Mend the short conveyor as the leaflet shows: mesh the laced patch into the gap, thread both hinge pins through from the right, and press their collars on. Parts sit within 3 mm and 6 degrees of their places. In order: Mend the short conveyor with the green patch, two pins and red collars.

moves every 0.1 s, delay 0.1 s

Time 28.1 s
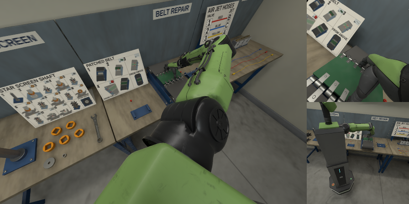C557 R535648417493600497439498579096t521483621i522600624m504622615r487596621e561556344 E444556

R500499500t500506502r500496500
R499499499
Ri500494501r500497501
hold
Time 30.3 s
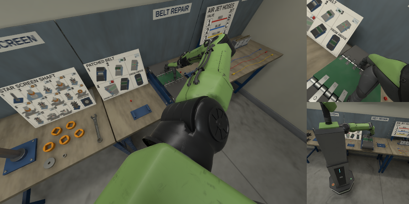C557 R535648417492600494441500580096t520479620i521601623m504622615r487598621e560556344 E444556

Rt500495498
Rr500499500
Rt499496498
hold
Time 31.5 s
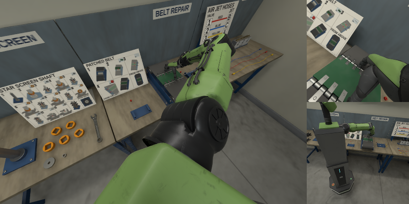C557 R535648417492600494441500581096t520474618i521601623m504622615r487598621e560555344 E444556

R499474499t498497498e498477501
R500472499t498497498e498476501
R500473499t499500500e499477501
R500477499t499502501e500478500
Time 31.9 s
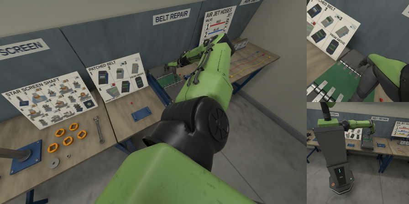C557 R535647417492599493440501580096t519471616i521601623m504622615r487598621e560555345 E444556

R500485498e502482499
hold
Rt500501501
Rt500501501
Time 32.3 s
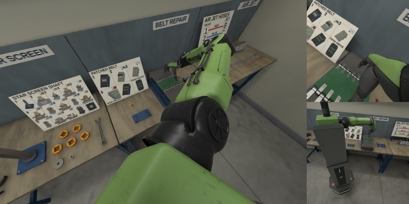C557 R535648416492600494441500581096t518473617i521601623m504622615r487598621e560556344 E444556

Rt500499500
Rt500496498
Rt500496498
Rt499498499i500501500m500499501r500497500
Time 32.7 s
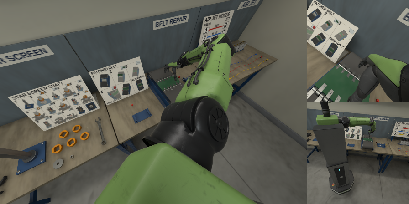C557 R535648416492599494441500581096t518477619i521601623m504622615r487598621e560555344 E444556

Rt498504502i501503501m501494504r500478497
Rt498509504i502501502m502489507r501453480
Rt498510504i502502501m502487508r502450456
Rt499508503i501502500r502470453
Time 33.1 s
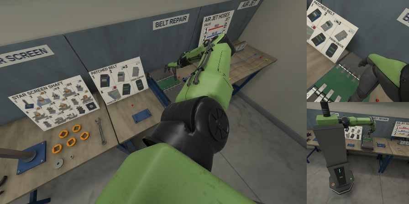C557 R535648416492600494441500581096t516482621i523604625m506613621r488559608e560555344 E444556

Rr502491469
Rm500498501
Rr500500496
B500500499
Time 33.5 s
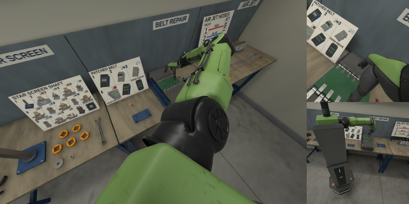C557 R535648416492600494441500581096t515488623i524606624m506607625r490540567e560555344 E444556

B500500495
B500500489
B500500483
B500500476
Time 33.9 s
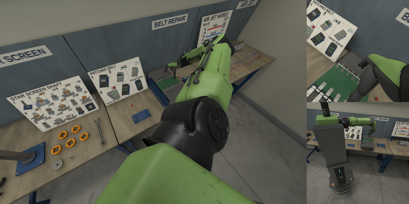C557 R535648416492600494441500581096t515488623i524606624m506606625r490540566e560555344 E444556

R501500500 B500500470
B500500464
B500500458
R501500500 B500500452
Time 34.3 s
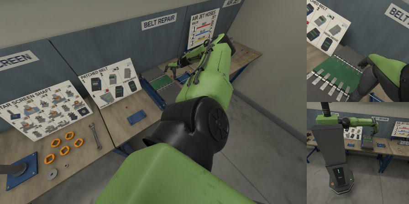C557 R535648416492600494441500581096t515488623i524606624m506606625r490540566e560555344 E444556

B500500447
B500500442
B500500437
B500500433
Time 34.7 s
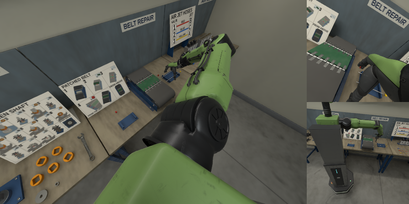C557 R535648416492600494441500581096t515488623i524606624m506606625r490540566e563556343 E444556

R501500499 B500500429
B500500426
B500500423
R500499500 B500500420
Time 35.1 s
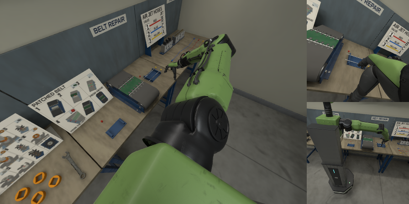C557 R535648416492599494441500581096t515488623i524606624m506606625r490540566e560556344 E444556

B500500418
B500500416
B500500415
B500500415
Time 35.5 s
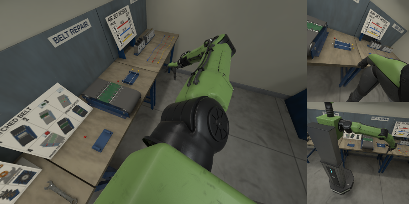C557 R535648416492599494441500581096t515488623i524606624m506606625r490540566e560556344 E444556

B500500415
B500500415
B500500416
B500500418
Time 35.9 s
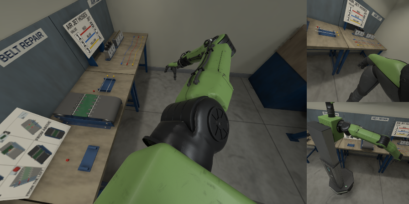C557 R535648416492599494441500581096t515488623i524606624m506606625r490540566e560556344 E444556

B500500420
B500500422
B500500425
B500500429
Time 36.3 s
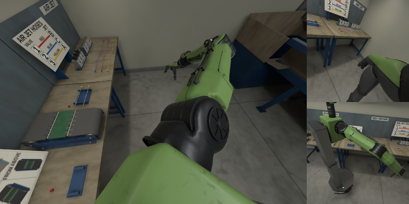C557 R535648416492599494441500581096t515488623i524606624m506606625r490540566e564556343 E444556

B500500433
B500500437
B500500442
R499500500 B500500446
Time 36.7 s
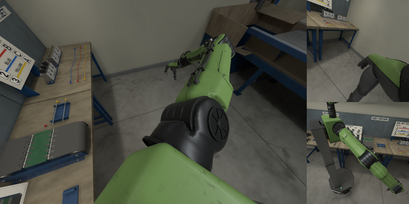C557 R535648416492599494441500581096t515488623i524606624m506606625r490540566e560556344 E444556

B500500451
B500500458
R499499500 B500500464
R498499500 B500500470
